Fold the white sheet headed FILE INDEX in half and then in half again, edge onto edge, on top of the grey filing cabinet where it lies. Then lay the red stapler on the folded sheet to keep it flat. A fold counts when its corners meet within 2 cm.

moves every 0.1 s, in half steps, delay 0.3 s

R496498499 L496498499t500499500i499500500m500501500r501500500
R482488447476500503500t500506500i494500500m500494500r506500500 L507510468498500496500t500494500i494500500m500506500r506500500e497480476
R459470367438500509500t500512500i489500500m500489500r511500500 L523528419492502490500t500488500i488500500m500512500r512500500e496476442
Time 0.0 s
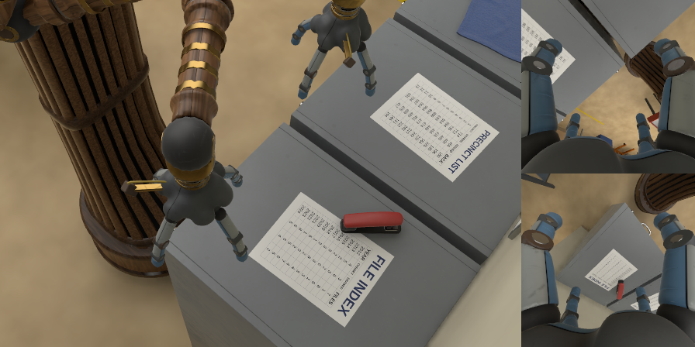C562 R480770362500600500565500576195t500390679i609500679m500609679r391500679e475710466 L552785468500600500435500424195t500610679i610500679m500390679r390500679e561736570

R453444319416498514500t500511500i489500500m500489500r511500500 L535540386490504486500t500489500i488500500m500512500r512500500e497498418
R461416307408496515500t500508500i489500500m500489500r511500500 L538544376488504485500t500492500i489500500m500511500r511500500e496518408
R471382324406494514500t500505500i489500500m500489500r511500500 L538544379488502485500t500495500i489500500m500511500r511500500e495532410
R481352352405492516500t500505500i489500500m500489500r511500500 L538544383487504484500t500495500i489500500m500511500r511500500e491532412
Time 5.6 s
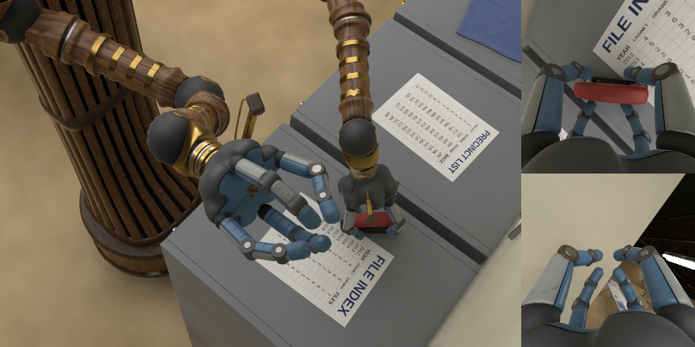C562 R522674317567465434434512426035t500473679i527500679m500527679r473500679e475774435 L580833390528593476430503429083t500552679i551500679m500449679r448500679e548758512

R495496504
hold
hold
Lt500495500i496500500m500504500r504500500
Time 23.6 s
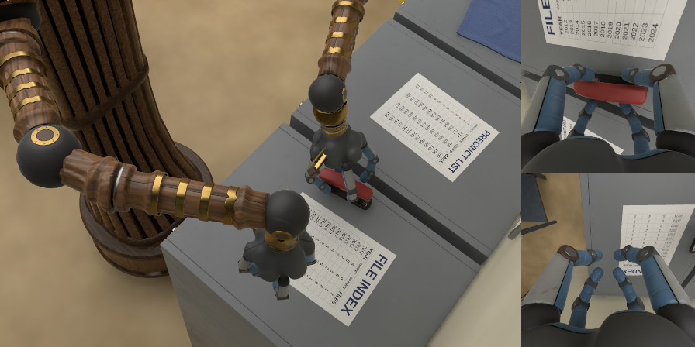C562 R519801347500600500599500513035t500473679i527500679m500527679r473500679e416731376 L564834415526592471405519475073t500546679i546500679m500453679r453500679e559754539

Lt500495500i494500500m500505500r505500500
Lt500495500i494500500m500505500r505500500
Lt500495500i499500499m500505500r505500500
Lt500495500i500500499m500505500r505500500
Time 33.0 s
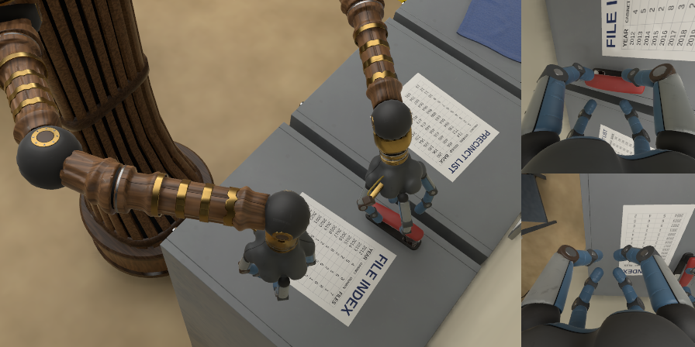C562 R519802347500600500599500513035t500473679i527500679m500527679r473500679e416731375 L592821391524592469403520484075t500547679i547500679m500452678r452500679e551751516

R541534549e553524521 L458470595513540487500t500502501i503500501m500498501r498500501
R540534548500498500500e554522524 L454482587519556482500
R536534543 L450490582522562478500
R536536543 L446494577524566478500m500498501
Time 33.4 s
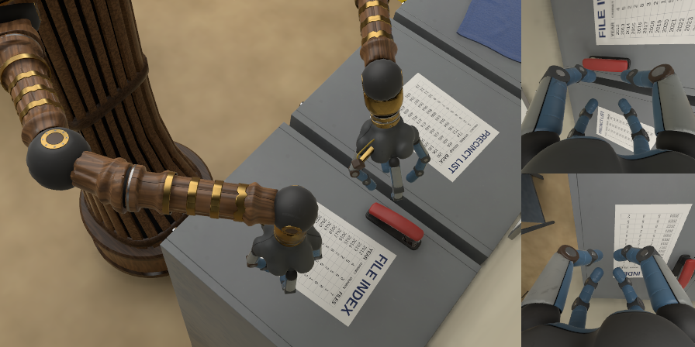C562 R524806353500600500599500513035t500473679i527500679m500527679r473500679e421735377 L584806406525592469403522490067t500544678i543500678m500457678r457500678e557741533

R536536543 L444494576524566478500
R534534542498498499500 L446494577523566477500
R535536545e548528530 L448492578523566477500
R533540544e546526528 L446494580524566478500e497478551
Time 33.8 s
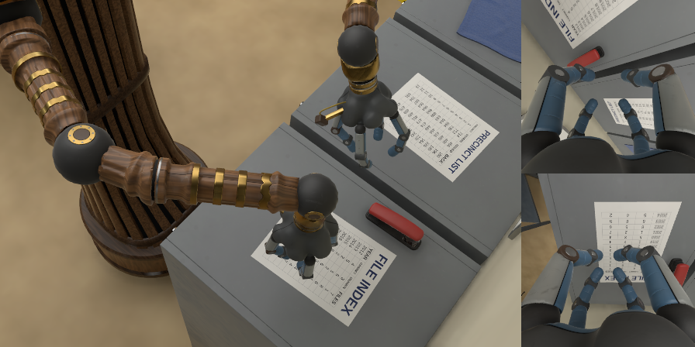C562 R533815363500600500599500514035t500473679i527500679m500527679r473500679e429739381 L574803424527592471414536537071t500545679i546500679m500455679r455500679e560734550

R529546536e542532528 L446494580526566476500e495478550
R516556523e532540521 L446494577524568475500e492472552
R503560509e520540513 L447494572523566477500
R496542499 L462496549516544487500
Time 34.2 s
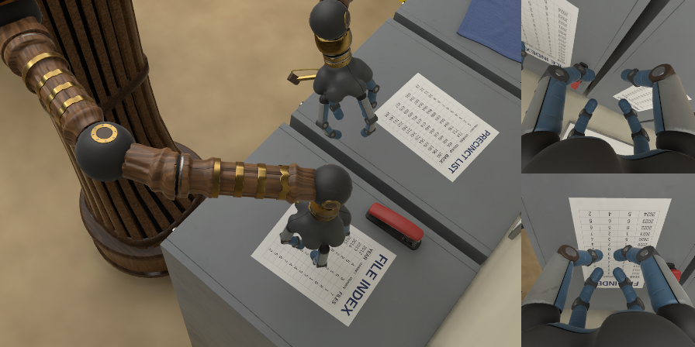C562 R542823372500600499599501515035t500473679i527500679m500527679r473500679e437744385 L563802441530591472451540578071t500545679i546500679m500454679r455500679e559726564

R494514498 L482498517508516496500
L493500500
hold
hold
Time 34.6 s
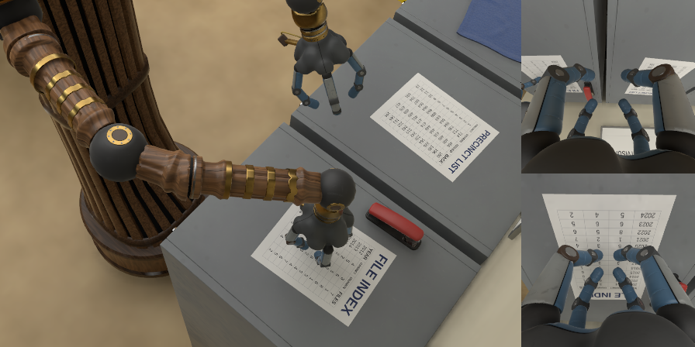C562 R545835375499600499599501515035t500473679i527500679m500527679r473500679e441750387 L554801457533590471497532595071t500546679i546500679m500454679r455500679e557720576

hold
L496496502
L494496501
R494496501
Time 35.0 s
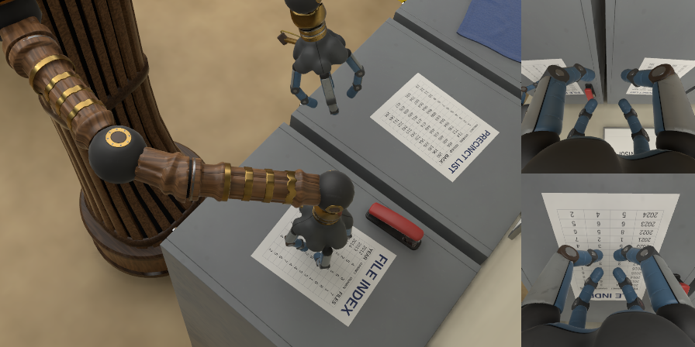C562 R545836375500600499599500515035t500473679i527500679m500527679r473500679e441750387 L554801456532590472497530595071t500546679i546500679m500454679r455500679e557719576

hold
hold
hold
R497500501
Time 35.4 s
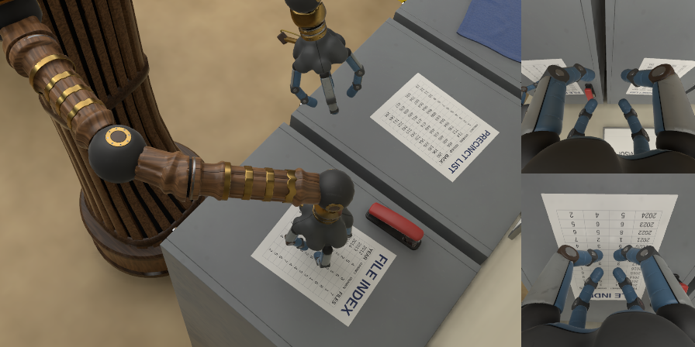C562 R545835375500600499599500515035t500473679i527500679m500527679r473500679e440750387 L553801457532590472497530595071t500546679i546500679m500454679r455500679e557719576

R496504502
R494508501
R494510501
R496510499 L496498499
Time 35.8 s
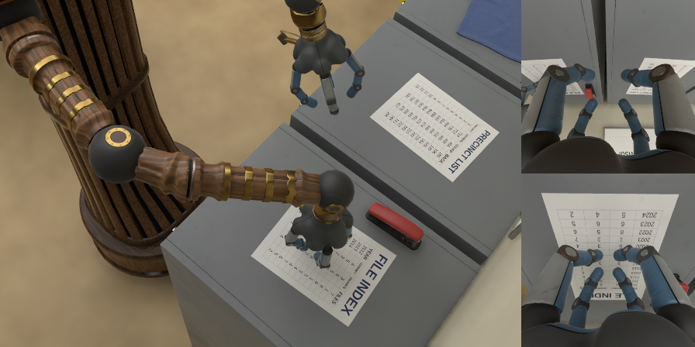C562 R545835375500600499599500515035t500473679i527500679m500527679r473500679e440750387 L553801456532590472497530595071t500546679i546500679m500454679r455500679e557719576

R497508501
R497508501
R494508501
R494510501
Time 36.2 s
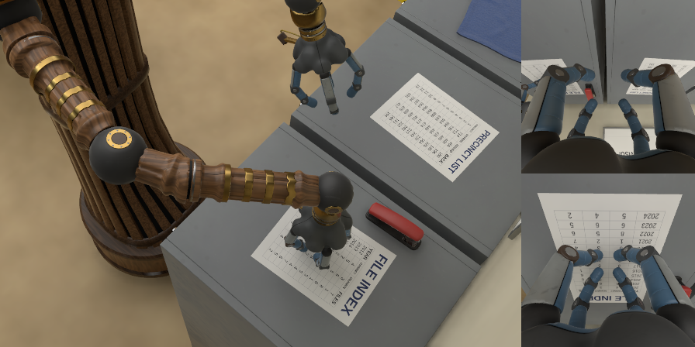C562 R544838375500600499599500515035t500473679i527500679m500527679r473500679e441752387 L553801457532590472497530595071t500546679i546500679m500454679r455500679e557719576

R494510501
R496510502
R497508501
R494498501
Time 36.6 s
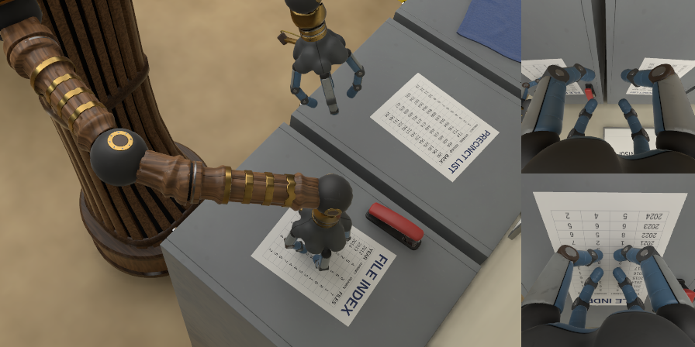C562 R545840375500600499599500515035t500473679i527500679m500527679r473500679e441753387 L553801456532590472497530595071t500546679i546500679m500454679r455500679e557719576

hold
hold
hold
hold
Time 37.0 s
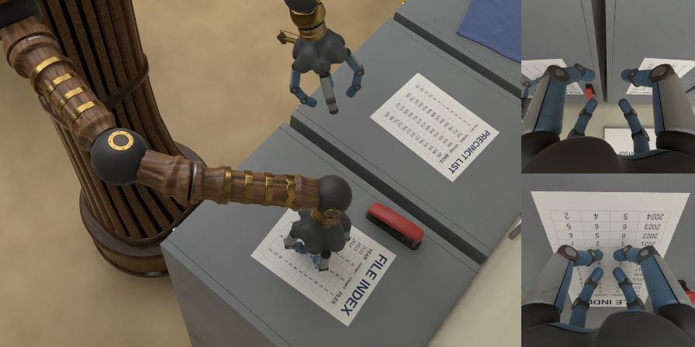C562 R544841375500600499599500515035t500473679i527500679m500527679r473500679e441754387 L553801457532590472497530595071t500546679i546500679m500454679r455500679e557719576

hold
R497502501
R497508501501500498500
R488512507
